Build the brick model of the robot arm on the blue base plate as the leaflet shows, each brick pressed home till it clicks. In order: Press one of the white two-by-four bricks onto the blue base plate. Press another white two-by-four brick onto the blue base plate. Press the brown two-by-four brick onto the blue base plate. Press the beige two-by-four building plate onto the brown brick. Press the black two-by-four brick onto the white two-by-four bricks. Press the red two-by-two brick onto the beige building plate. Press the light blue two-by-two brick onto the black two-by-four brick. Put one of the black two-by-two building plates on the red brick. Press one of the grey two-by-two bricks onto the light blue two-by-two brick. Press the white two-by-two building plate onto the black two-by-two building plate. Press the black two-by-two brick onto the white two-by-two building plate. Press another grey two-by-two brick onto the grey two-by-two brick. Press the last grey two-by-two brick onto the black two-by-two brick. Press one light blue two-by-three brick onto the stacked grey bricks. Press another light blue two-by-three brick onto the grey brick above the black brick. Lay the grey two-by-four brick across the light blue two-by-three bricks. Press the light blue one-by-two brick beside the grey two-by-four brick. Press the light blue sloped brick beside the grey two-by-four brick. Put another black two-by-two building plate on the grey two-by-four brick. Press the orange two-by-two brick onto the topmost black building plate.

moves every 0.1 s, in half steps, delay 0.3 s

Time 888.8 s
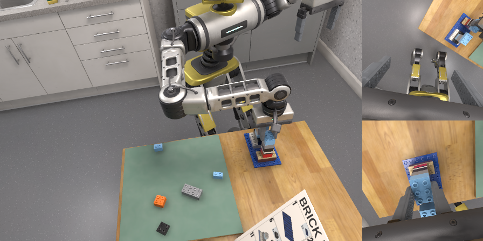C547 R553685388500600500400500493040e481635390 L590619433500600500408500460110e631587489

R493456498500496500500
R464456484500488500500
R434470468500476500507
R417494458500470500500
R416514460501466501500
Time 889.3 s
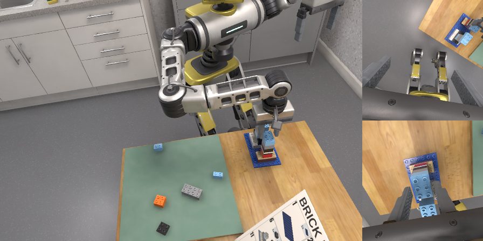C547 R551679387500600500400500490039e478632390 L590619433500600500408500460110e631587489

R421524463501464501500
R427524463500464500500
R430524466500464500500
R431524468500464500500
R433524466500464500500
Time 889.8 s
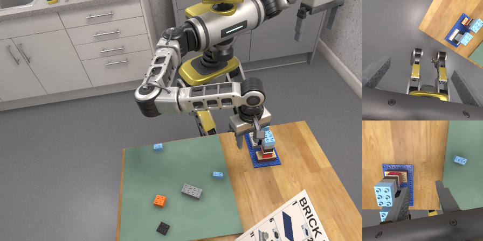C547 R530680376500600500408500461046e458634393 L590619433500600500408500460110e631587489

R433524466499464501500
R430522466499464501500
R427524466500464500500
R424526463500464500500
R420528461500464500500
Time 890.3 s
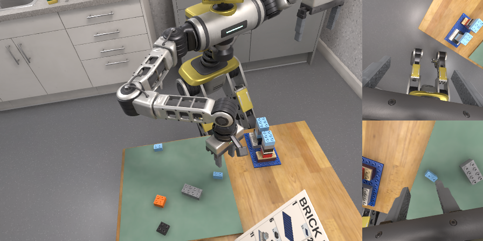C547 R509687366500600500429500430046e445635399 L590619433500600500408500460110e631587489

R426530464500470500500
R435532469500476500500
R454532479499484501500
R475526487499490501500
R489514494
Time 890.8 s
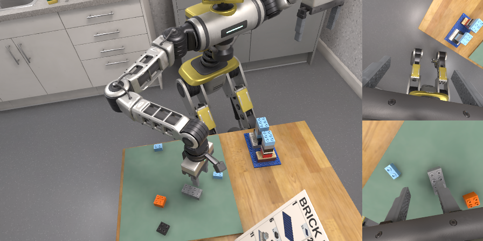C547 R491694357501600500451501413046e435636405 L590619433500600500408500460110e631587489

hold
R500500500500500500500
hold
R501502501
R501512501
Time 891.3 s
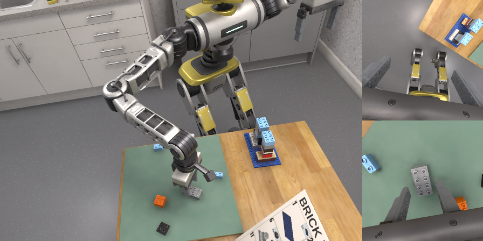C547 R485698354500600500457500410046e434637405 L590619433500600500408500460110e631587489

R500524500
R500532500
R500534500
R500528500
R500520500
hold
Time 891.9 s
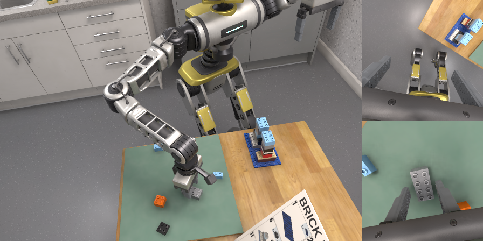C547 R486705355500600500457500410046e435639405 L590619433500600500408500460110e631587489

R500502500
R500500500500500500460
R500502500500500500460
R500502500500500500468
hold
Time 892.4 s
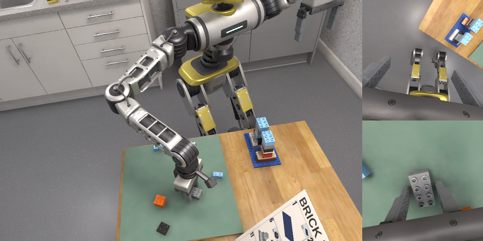C547 R486707355500600500457500410032e435640405 L590619433500600500408500460110e631587489

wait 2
R500478500e499486499
R504452502
R518432511500508500500
R537428523500518500500
R559438536500526500500
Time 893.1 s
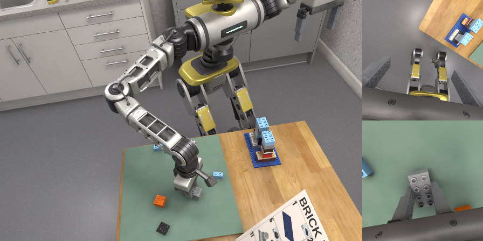C547 R486702355500600500457500410030e435637405 L590619433500600500408500460110e630587488

R572452545500532500500
R575464548503534500500
R574472547501534499500
R571476544500534500500
R568476544500536500500
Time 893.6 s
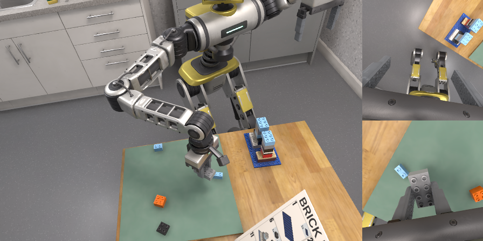C547 R502687365500600500436500423030e439635402 L590619433500600500408500460110e630587488

R567478542500536500500
R567478542500536500500e547488477
R567478542501536499500
R568476544501534499500
R572476545500534500500
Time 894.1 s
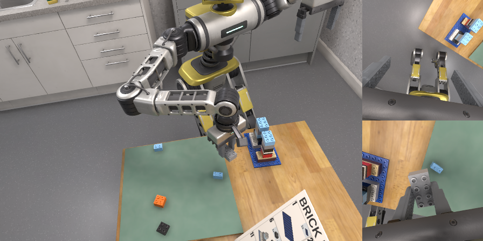C547 R520681377500600500414499449030e451633395 L590619433500600500408500460110e630587488

R575476546500534500500
R574476547500532500500
R570478545501528499500
R561486539501522499500
R550496533500516500500
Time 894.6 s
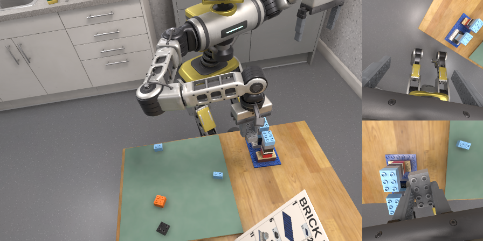C547 R540674390499600500402499478030e469631390 L590619433500600500408500460110e630587488

R536508522499512499500
R521514511499508499500
R507516505
R501512501
R500508500
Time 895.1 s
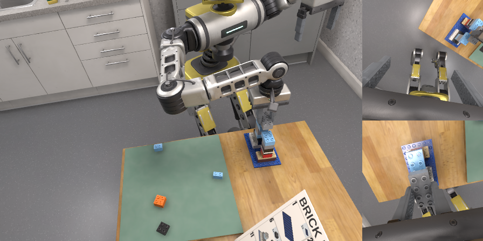C547 R552674398500600500400500493030e481631390 L590619433500600500408500460110e630587488

hold
R500502500
R500502500
hold
hold
hold
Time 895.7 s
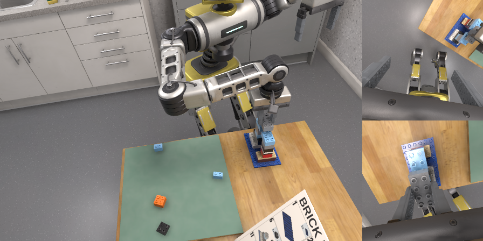C547 R552676398500600500400500493030e481632390 L590619433500600500408500460110e630587489

R499506499
R499512499
R499514501
R500510503
R500508500
R501508499
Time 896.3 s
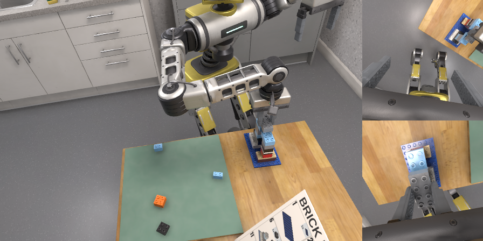C547 R552678398500600500400500493030e481633390 L590619433500600500408500460110e630587489

R500512500
R500518500
R500524500
R500524500
R500522500
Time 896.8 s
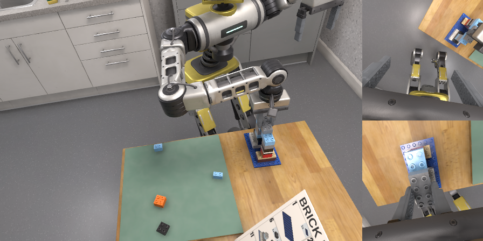C547 R552679398500600500400500493030e481633390 L590619433500600500408500460110e630587488

hold
R500514500
R500504500
R500500500
R500496500
hold
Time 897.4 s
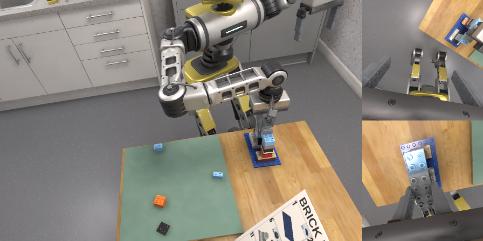C547 R552680398500600500400500493030e481634390 L590619433500600500408500460110e631587489

R500496500
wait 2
R500502500
R500504500500500500510
R500504500500500500509
R500498500
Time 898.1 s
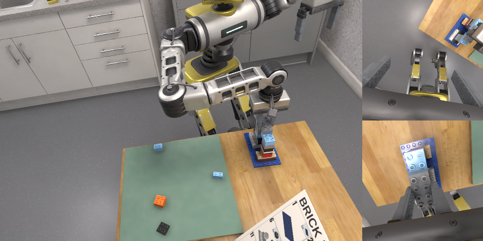C547 R552679398500600500400500493030e481634390 L590619433500600500408500460110e630587489

R500478500
R495456497
R470454481500504500500
R443466463501508501507
R425488452501510501500
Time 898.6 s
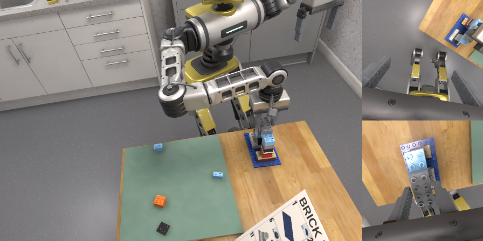C547 R552677398500600500400500493039e480631390 L590619433500600500408500460110e630587489

R418508447500512500500e417500512
R417520448500512500500
R417524448500514500500
R419532448500514500500
R424540450500514500500
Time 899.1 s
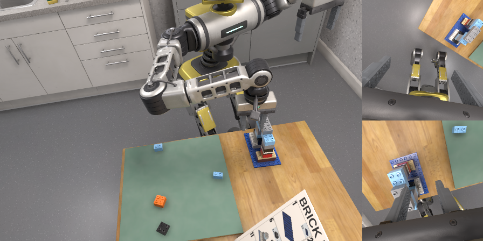C547 R534672386500600500400500502046e461630392 L590619433500600500408500460110e631587489

R432554456499514501500
R440566462499512501500
R458570473500510500500
R474566483500508500500
R488554492
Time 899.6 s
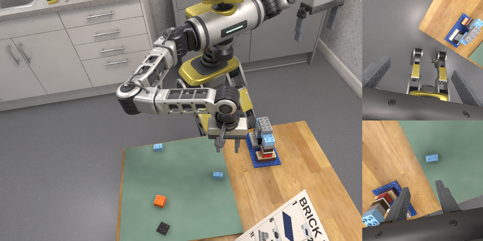C547 R514684373500600500401500515046e445635398 L590619433500600500408500460110e631587489

R496538498499502501500
R499518499
R500506500
hold
hold
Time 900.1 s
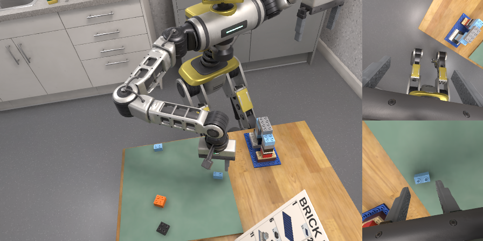C547 R509698370500600500402500519046e443639400 L590619433500600500408500460110e631587489

R500510500
R500524500
R500532500
R500534500
R500528500
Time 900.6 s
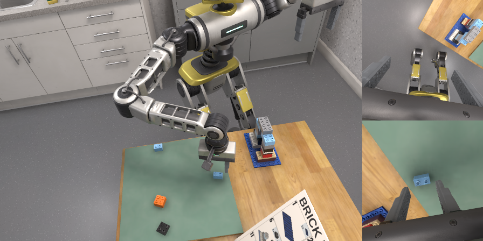C547 R509702370500600500402500520046e443640400 L590619433500600500408500460110e631587489

R500518500
R500508500
R500502500
hold
R500500500500500500460
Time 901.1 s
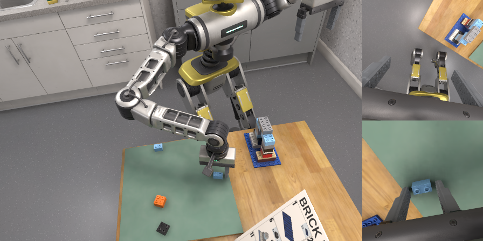C547 R509707370500600500402500520046e444642400 L590619433500600500408500460110e631587489

R500502500500500500460
R500502500500500500462
hold
hold
hold
R500474500
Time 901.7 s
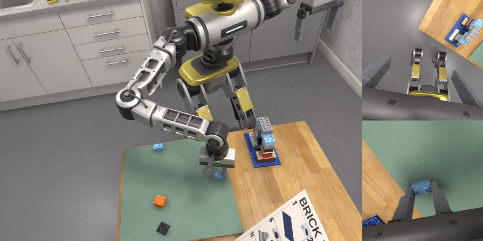C547 R509707370500600500402500520030e444642400 L590619433500600500408500460110e631587489

R501446501500498500500
R507420505500496500500e497470497
R511406509501494499500e505462493
R522400518501492499500
R531404529501490501500
R544416541501488501500
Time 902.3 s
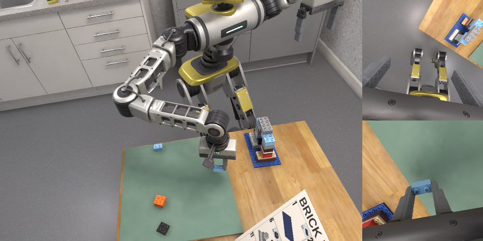C547 R510691371500600500401500517030e444636399 L590619433500600500408500460110e630587489

R555430550500488500500
R566450559500488500500
R573468567500488500500
R577482571500488500500
R579492571501488499500
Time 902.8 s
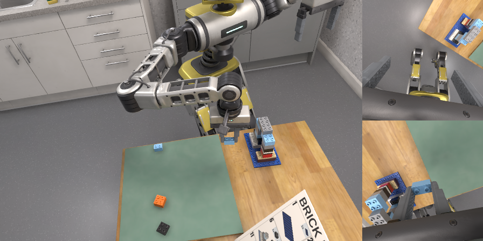C547 R523670383500600500400500506030e453630394 L590619433500600500408500460110e630587488

R577498568501490499500
R570500564500492500500
R559504555500494500500
R548510545501494499500e551498497
R532518530e531502499
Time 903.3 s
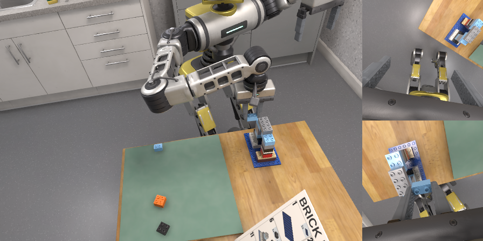C547 R543668402500600500400500496030e474628390 L590619433500600500408500460110e630587488

R517520517e520502501
R507518507e506504500
R503510500e503508500
R500508500
R500506500
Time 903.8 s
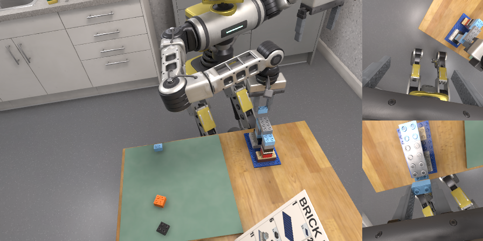C547 R551672409500600500400500494030e482628390 L590619433500600500408500460110e630587488

hold
R499502499
hold
R500500500
hold
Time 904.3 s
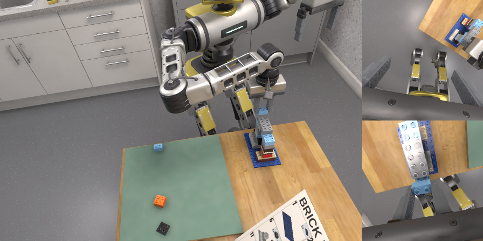C547 R551673409500600500400500494030e482629390 L590619433500600500408500460110e630587489

hold
R500504500
R500508500
R499514499
R500518497
R501516499
R501514499
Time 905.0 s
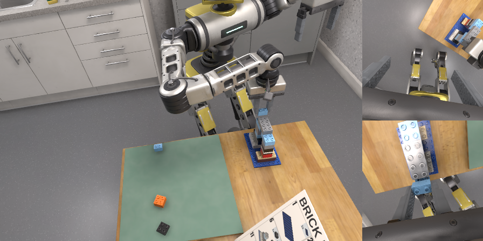C547 R551674409500600500400500494030e482630390 L590619433500600500408500460110e630587489

R500512500
R499510499
R499508499
R500508500
R500510500
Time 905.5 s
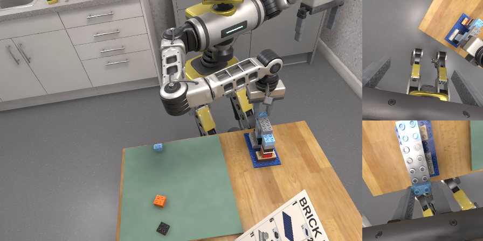C547 R551678409500600500400500494030e482632390 L590619433500600500408500460110e630587489

R500514500
R500516500
R500516500
hold
R500514500
